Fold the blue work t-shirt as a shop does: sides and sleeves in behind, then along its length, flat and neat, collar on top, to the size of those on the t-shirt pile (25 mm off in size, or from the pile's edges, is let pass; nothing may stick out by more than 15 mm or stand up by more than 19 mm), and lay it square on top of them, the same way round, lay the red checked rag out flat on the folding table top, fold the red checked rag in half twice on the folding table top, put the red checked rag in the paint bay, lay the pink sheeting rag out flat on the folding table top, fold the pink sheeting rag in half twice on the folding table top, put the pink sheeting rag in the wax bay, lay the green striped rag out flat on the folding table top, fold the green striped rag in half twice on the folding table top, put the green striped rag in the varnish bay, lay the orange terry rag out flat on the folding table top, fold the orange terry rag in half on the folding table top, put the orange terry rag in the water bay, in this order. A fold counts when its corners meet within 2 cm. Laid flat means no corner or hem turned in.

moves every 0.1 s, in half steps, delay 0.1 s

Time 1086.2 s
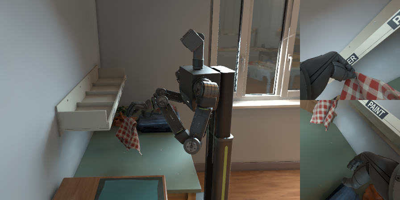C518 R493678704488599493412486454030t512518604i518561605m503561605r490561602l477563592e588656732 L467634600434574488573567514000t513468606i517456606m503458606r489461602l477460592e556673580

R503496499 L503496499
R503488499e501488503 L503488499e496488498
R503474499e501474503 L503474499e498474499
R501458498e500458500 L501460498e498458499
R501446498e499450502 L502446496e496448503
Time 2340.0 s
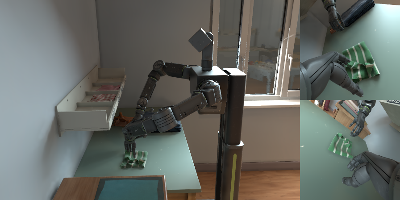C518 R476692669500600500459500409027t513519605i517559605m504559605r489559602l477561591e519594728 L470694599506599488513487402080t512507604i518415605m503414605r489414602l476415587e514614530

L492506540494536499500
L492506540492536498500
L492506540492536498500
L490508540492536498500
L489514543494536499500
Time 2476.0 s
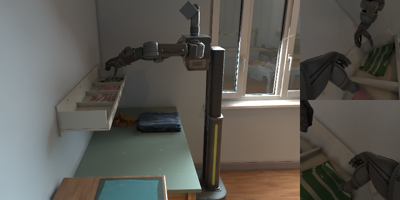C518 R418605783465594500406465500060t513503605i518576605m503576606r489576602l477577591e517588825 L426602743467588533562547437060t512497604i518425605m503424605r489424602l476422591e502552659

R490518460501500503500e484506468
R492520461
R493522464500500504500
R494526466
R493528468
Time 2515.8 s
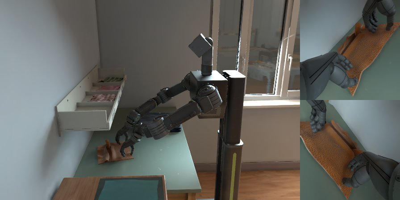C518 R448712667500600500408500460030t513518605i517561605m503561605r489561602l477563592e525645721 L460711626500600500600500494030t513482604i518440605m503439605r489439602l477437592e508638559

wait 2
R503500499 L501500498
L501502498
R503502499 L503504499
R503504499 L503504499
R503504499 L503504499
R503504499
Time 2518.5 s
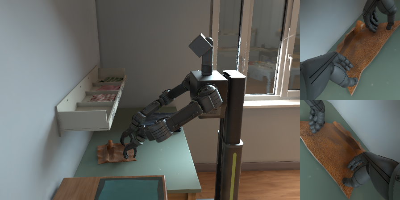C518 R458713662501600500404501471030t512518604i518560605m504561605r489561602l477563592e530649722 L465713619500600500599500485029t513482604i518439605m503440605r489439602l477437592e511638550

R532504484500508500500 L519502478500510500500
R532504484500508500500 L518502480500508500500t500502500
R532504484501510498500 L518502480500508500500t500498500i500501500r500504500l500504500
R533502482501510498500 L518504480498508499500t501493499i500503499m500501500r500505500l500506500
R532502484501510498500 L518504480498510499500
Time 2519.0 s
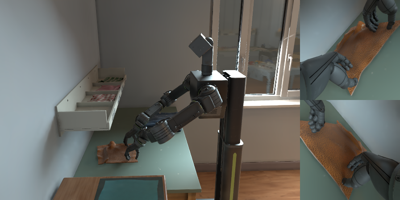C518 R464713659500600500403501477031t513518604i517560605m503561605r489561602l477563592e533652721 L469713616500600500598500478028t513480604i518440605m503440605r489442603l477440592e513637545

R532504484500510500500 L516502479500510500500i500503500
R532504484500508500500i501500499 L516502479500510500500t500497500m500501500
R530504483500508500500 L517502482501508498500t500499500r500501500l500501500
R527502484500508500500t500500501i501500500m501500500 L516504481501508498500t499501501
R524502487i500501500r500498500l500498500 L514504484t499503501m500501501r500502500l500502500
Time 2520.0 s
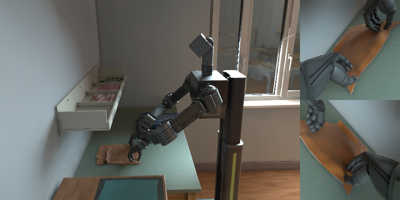C518 R472713654500600500401501485019t513526603i518557605m504557604r489554602l477556592e536656720 L473713611500600500595500470022t513476604i518442605m504442605r489447602l477445592e515636539

R502502501t500497501r500498500l500498500
Rt500497501i500500501 Lm500501500r500501500l500501500
Rt500497501
Rr500499500l500499500 B499500500
Rm500499501 B492500500
Rr500499500l500498500 B478500499
Rr500499500 B462500498
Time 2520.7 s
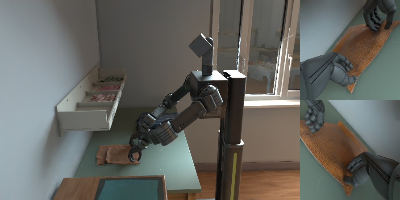C518 R477713654500600500401500485021t513524604i518559606m504557605r489552602l477553592e540655720 L477713611500600500595500470021t513475604i518442605m504442605r489448602l477446592e519635538

B450501497
R513504501r500499500 B444501497
Rm500499500 B443501497
Ri500498500r500499500 Lt500502500 B448500498
B457500498
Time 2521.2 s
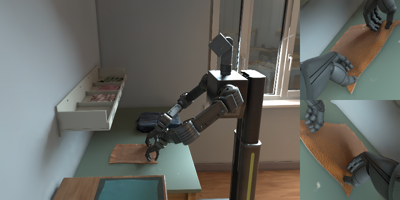C518 R505712655500600500401500486021t513524604i518558606m504557605r489551602l477553592e569656720 L505713611500600500595500469022t513477604i518442605m504442605r489448602l477446592e546636539

Rm500499500 B471500499
Rl500499500 B486500499
Rm500499500
Rr500499500
Rt500501500
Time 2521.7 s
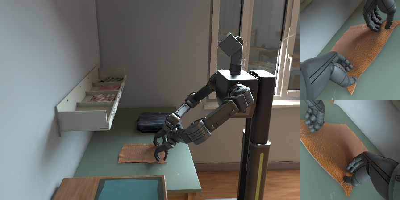C518 R512713655501600500401501487019t513522604i518554605m504554605r489551602l477552592e577656720 L512713612500600500595500469023t513479604i518444605m504444604r489448602l477446592e554635539

hold
hold
Ri500501500
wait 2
R500496500r500501500l500501500 L500494500
R500490500t500497500i500504500m500504500r500506500l500505501 L502490501t500502501i500497501m500497501r500495500l500495500
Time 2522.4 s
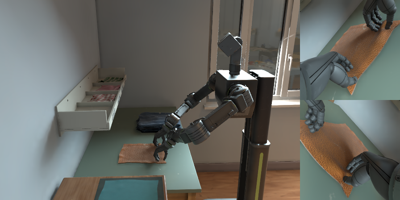C518 R512713655501600500401501487019t513523604i518555605m504554605r489550602l477552592e576656720 L512713612500600500595500469023t513479604i518443605m504443605r489448602l477446592e554635539

R500482500t500494500i500507500m500508500r500509500l500510501 L500482500t500505501i500494501m500494501r500491500l500491500
R502474501t500492500i500508500m500508500r500512500l501510500 L503474499t500506500i500494500m500494500l500490500
R504466502m500506500r500509500l501508499 L503464499i500496500r500492500l500493500
R504460502t500497500l500505499 L504460500500496500500l500496500
R505458504500502500500 L503458499500488500500m500499500
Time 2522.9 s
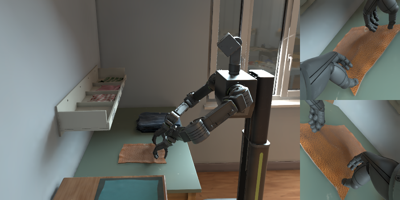C518 R512707655501600501401501487036t512515604i518563605m504564605r489563602l477564592e576654722 L512707612500600500595500470035t513485604i518437605m504437605r489436602l477435592e554633537

R507458508500504500500r500501500 L504460497500480500500
R511464510500506500500l500501500 L503464495500476500500
R513470510 L503470495500476500500
R511478510500504500500 L503480495500480500500e495496506
R508484506 L502486496500486500500e495496506
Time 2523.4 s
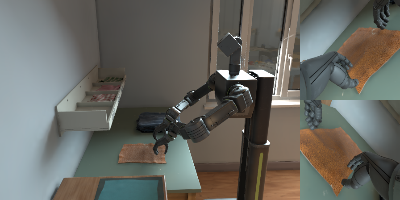C518 R514700657500600500401500490036t512515604i518563605m504564605r489564602l477566592e576652724 L513700611501600500599500485036t513485604i518437605m504436605r489436602l477434592e553632537

L501492498e496494505
L501494498500496500500
hold
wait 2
L502500501
hold
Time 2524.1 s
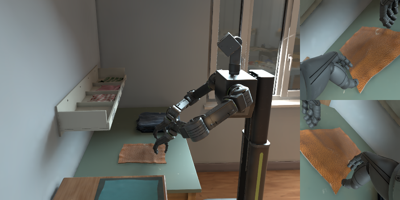C518 R514700657501600500400501490036t512515604i518563605m504564605r489564602l477566592e577652725 L512700610501600500599499488036t513485604i518437605m504436605r489436602l477434592e553631537

R502500501
hold
R501500503
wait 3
R503498499 L503498499
R505498498 L505498498 B501500500
R511498496 L511498496 B504499500
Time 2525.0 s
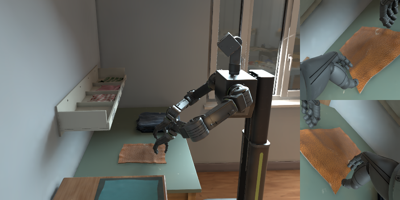C518 R514700658501600500400501490036t512515604i518563605m504564605r489564602l477566592e577652725 L513700610501600500599499488036t513485604i518437605m504436605r489436602l477434592e553631537

R518500495 L518500495 B507498500
R522500495 L522500495 B510498499
R528500493 L528500493 B511497499
R531500490 L531500490 B513497499
R536498488 L538498489 B514497500
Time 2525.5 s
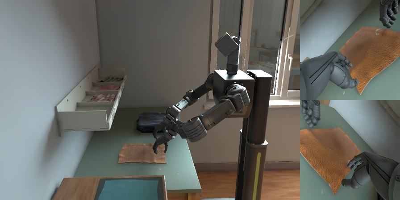C518 R513700658501600500400501490036t512515604i518563605m504564605r489564602l477566592e573653727 L512700611500600500599500487036t513485604i518437605m504436605r489436602l477434592e549632537

R539498487 L538498489 B515497499
R539500487 L539500487 B515496499
R536500490e507504503 L538500489 B514496499
R533500491e505502504 L535500492 B512497500
R530498492 L530500492e504498491 B511498500
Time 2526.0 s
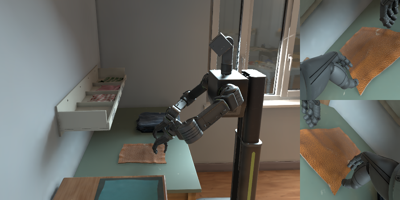C518 R513700658500600500400500491036t512515604i518563605m504564605r489564602l477566592e568654729 L512700611500600500599500487036t513485604i518437605m504436605r489436602l477434592e544633536

R526498492 L526498492 B509498500
R519498493 L519498493 B506499500
R512500497 L512498497
hold
hold
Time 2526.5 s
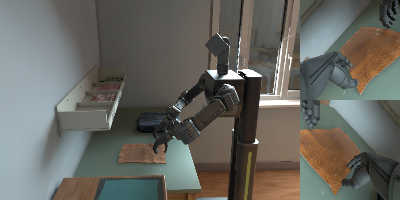C518 R514700658501600500400501491036t512515604i518563605m504564605r489564602l477566592e566654730 L512700610501600500599499487036t513485604i518437605m504436605r489436602l477434592e542633535

hold
hold
hold
hold
hold
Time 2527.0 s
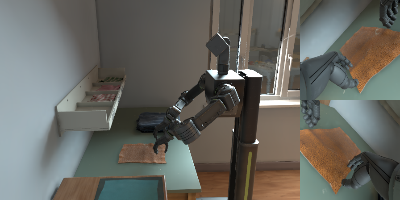C518 R514700657501600500400501491036t512515604i518563605m504564605r489564602l477566592e566654730 L512700610501600500599499487036t513485604i518437605m504436605r489436602l477434592e542633535

R503502499 L501502498
R502506501 L501508498
R504512502 L499514497
R504518502 L497520496
R506524501 L497526496
R506530501 L497532496
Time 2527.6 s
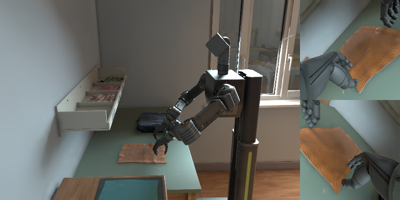C518 R514702658501600500400501491036t512515604i518563605m504564605r489564602l477566592e567655730 L512702610501600500599499487036t513485604i518437605m504436605r489436602l477434592e543634535

R506532501 L499534497
R506532501 L501534498
R504530500 L500532500499498502500
R504528502 L500528500
R504522502 L500522500
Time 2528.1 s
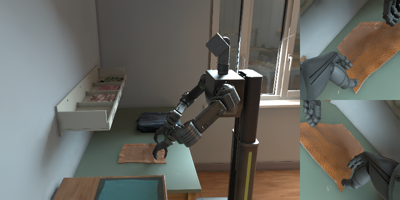C518 R515709658501600501400501491036t512515604i518563605m504564605r489564602l477566592e569657729 L511709610500600500599499488036t513485604i518437605m504436605r489436602l477434592e544638537

R502516501 L502514501
R502508501499500502500
hold
hold
L503500499
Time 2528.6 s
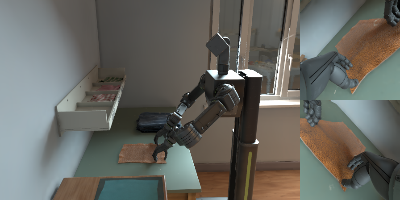C518 R515711658500600500400500491036t512515604i518563605m504564605r489564602l477566592e570658729 L511712610500600500599500488036t513485604i518437605m504436605r489436602l477434592e544639537

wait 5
L501500503
hold
hold
hold
L501498498
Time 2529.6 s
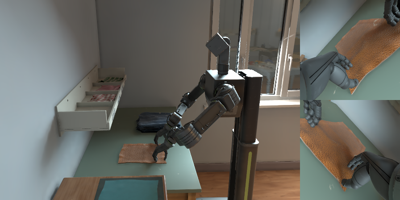C518 R515711658500600500400500491036t512515604i518563605m504564605r489564602l477566592e570658729 L511712610500600500599500488036t513485604i518437605m504436605r489436602l477434592e544639537

hold
R503502499 L501500498
R503504499 L502502501
R503506499 L502504501
R500506500 L502506501
R500506500 L503506499
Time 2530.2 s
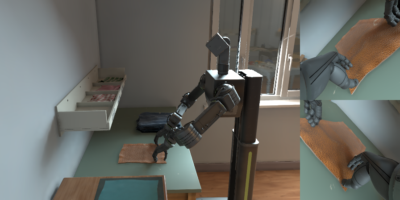C518 R515712658500600500400500491036t512515604i518563605m504564605r489564602l477566592e570658729 L511713610500600500599500488036t513485604i518437605m504436605r489436602l477434592e544639538

R502506501 L503508499
R502506501
hold
hold
Rt500503500i500498500m500498500r500497500l500497500 Lt500498501i500503500m500502501r500503500l500502500
R498504499t500505500i500495500m500496500r500495500l500495500 L498506499t500495500i500505500m500504500r500506500l500504500
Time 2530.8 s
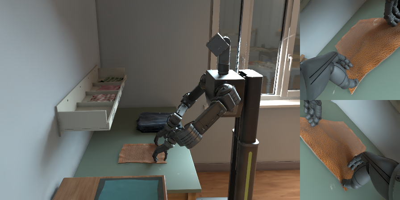C518 R515713658500600500400500491036t512515604i518563605m504563605r489564602l477565592e570658728 L511713610500600500599500488036t513485604i518437605m503436605r489436602l477435592e544640538

R496504500r500495500l500495500 L496506500m500505500
R494504499t500504500m500496501r500495500l500495500 L493506501t500494500i500506500m500505500r500506500l500504500
R491504500t500504500i500495500m500496501r500495500l500495500 L493504501i500506500m500504500r500506500l500504500
R491504500t500504500m500496501r500495500l500495500 L491504500t500495500i500505500m500504500r500506500l500504500
R491504500t500504500i500496500m500496500r500495500l500495500 L491504500t500494500i500506500m500504501r500506500l500505500
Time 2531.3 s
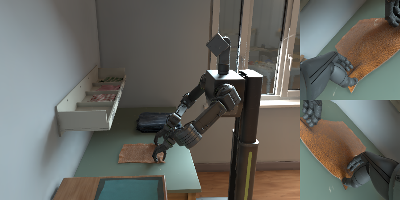C518 R514713658500600500400500490023t512520604i518556605m504556605r489555602l477556592e570658728 L510713610500600500599500488023t512480605i517445606m503444605r489446603l477442592e544639538

Rt500505500i500496500m500496500r500495500l500495500 Lt500494500i500506500m500504501r500506500l500505500
Ri500496500m500496500r500495500l500495500 Lt500494500i500506500m500504501r500506500l500506500
Rt501505500i500496501m500496501r500495500l500495500 Lt501493500i500506500m500505500r500506500l500506500
R500504500t501505500i500496500m500496501r500495500l500495500 Lt501493500i500507500m500505500r500506499l500506500
Rt501506500i500495500m500496501r500495500l500495500 L503506499t501493500i500507500m500505500r500506499l500506500
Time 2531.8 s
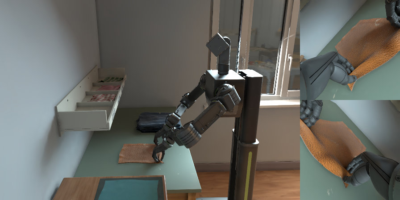C518 R513713658500600500400500490014t512525605i518551606m504551605r489548602l476549592e569658728 L509713610500600500599500488010t512473605i518452606m503450605r489455602l477450592e543639538

Rt500506500i500493500m500495500r500495500l500495500 Lt500492499i500508499m500505500r500506500l500506500
Rt500506500m500495500r500495500l500495500 Lt500492499i500508498m500506500r500505500l500506500
Rt500506500i500493500m500495500r500494500l501495500 Lt500495499i500507498m500506500l500506500
Rt500508499i500492498m500495500r500495500l501495500 Lt500496499i500504499m500507499l501505500
Rt500505499i500492498m500494500 L503506499t501487496i499507497m500504498
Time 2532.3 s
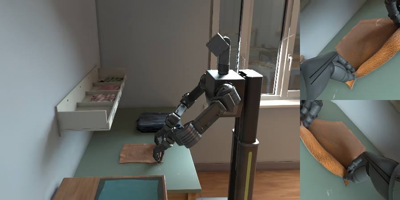C518 R513712658500600500400500491005t513528606i518545606m503546606r489540603l477542592e569658728 L509712610500600500599500488003t512472606i518457606m503455607r489461602l476458592e543639538

Rt501511497m500497499 Lt502478493i498511496m500505497
Rt501520493i499490496m500495497 Lt503472489i498515494m501506496
Rt502527489i498486494m500493496
Rt502528489
Rm501494497
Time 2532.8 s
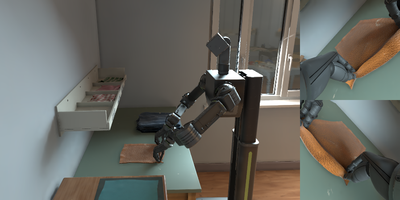C518 R513713657500600500400500490001t512530605i515544606m502544605r489539602l477540592e569658728 L509713610500600500599500488001t512470606i518457606m504456605r489461602l477460592e543639538

Rt503526489
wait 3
R499502502 L503502499
R499500502 L503500499
R499496502 L503496499
R501490503 L503492499
R501486503 L503486499
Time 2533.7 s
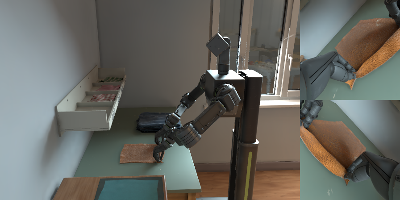C518 R513712658500600500400500491001t512531605i515544606m503544605r489539602l477540592e569658728 L509712610500600500599500488000t512470606i518457606m504456605r489461602l477460592e543639538

R502480501 L503482499
R500478500i502485494 L501480498
R500478500 L498478499
R497480501 L496478500
R496482500 L496480500
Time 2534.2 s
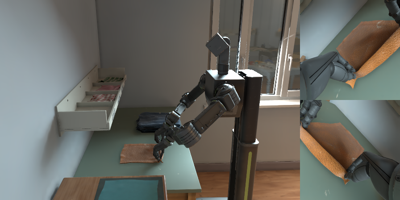C518 R512709658500600500400500491001t512531605i514544606m503544605r489539602l477540592e569657728 L509709610500600500599500488000t512470606i518457606m504456605r489461602l477460592e543637537

R496484500 L496484500
R496486500 L496486500
R496488500 L497488501
R497490501 L498490499
hold
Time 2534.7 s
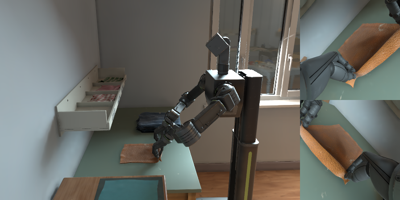C518 R511706658500600500400500491001t512531605i514544606m503544605r489539602l477540592e567656729 L507706610500600500599500488000t512470606i518457606m504456605r489461602l477460592e543636537

hold
hold
R500496500 L500496500
R496492498 L498490499
R491484500 L493484501
R487478500 L488476501
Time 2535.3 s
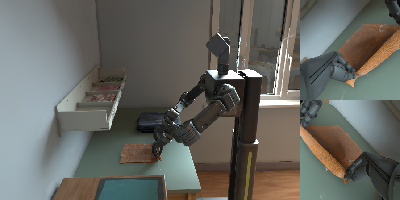C518 R511704658500600500400500491001t512531605i514544606m503544605r489539602l477540592e567656729 L507704610500600500599500488000t512470606i518457606m504456605r489461602l477460592e542635536

R481472502 L484470501e488478501
R479468503 L479466501
R474464503 L475464502
R472464503 L472464503
R469464501500502500500 L471466502
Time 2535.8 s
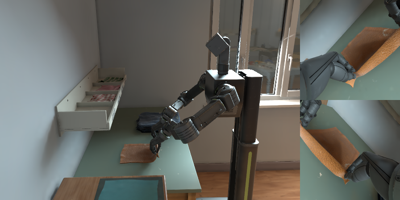C518 R505698658500600500400500491001t512531605i514544606m503544605r489539602l477540592e564654728 L502697611500600500599500488000t512470606i518457606m504456605r489461602l477460592e540631537

R469466501 L469470501
R468468503 L467470500
R466470502 L465472499
R463474503e473484492 L462476500500498500500
R462478502500502500500e474484490 L460480501
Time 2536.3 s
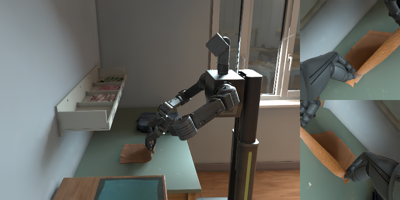C518 R499692659500600500400500491001t512531605i514544606m503544605r489539602l477540592e559651727 L496692611500600500599500488000t512470606i518457606m504456605r489461602l477460592e538628537

R459486503 L457486502
R456492504 L455490501500498500500
R456496504499502502500 L455494501
R455496501 L456496499e485488517
R457498502 L457498502e487492518
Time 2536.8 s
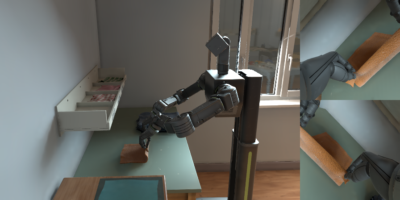C518 R490690659501600500400501493001t512531605i514544606m503544605r489539602l477540592e555649724 L486690611501600500599499490000t512470606i518457606m504456605r489461602l477460592e536626540

R457498502500502500500 L457498502502498501500e486494520
R459504503 L457502502
R460510501500502500500 L458508500
R460516501 L460514501499498502500
R462522502501502503500 L464520501
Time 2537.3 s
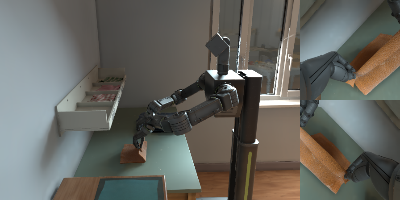C518 R480691659501600500400501494001t512531605i514544606m503544605r489539602l477540592e551649720 L476691611501600500600499491000t512470606i518457606m504456605r489461602l477460592e533625544

R464526501 L466522502499498502500
R469528501499502502500 L469526501
R471530502500502500500 L471530502500498500500
R474532503 L473532501
R477530502500502500500 L475530502
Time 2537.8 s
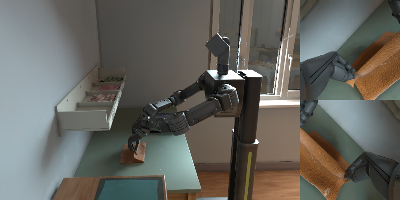C518 R473697660501600500400501495001t512531605i514544606m503544605r489539602l477540592e549650715 L470697612501600500600499492000t512470606i518457606m504456605r489461602l477460592e532628549

R481528502 L480526500501498503500
R487522500 L487522500
R493514501501502503500 L492516498
R497508501 L496510498
hold
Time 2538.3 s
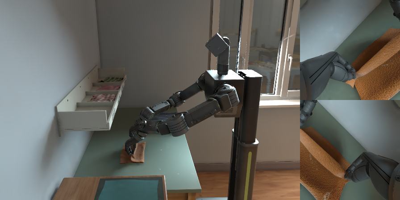C518 R469702660500600500400500496001t512531605i514544606m503544605r489539602l477540592e548651713 L466702612500600500600500493000t512470606i518457606m504456605r489461602l477460592e532631552

R500500500500500500500
hold
hold
R502498501
hold
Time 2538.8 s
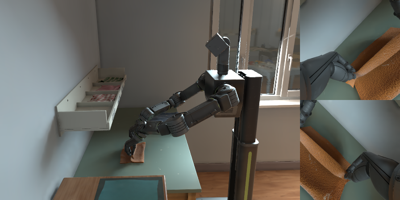C518 R469702660500600500400500496001t512531605i514544606m503544605r489539602l477540592e548651712 L466702612500600500600500493000t512470606i518457606m504456605r489461602l477460592e532631552

hold
R504498502
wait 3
R500498500 L500500500
R499500502
R496502500 L497504501
R493506501 L496506500
R490510502 L493510501
